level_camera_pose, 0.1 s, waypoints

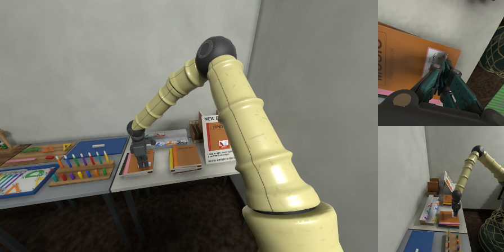R -259 553 573, 1 100 -3, 22 -4 -98, 0. Base. Head -29 28. Camera 607, 0 47 88, 100 0 0
R435638393501600497522496402000 B500500500 E500500

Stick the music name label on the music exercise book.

R435640393501600496522496402004 B500500499 E502501
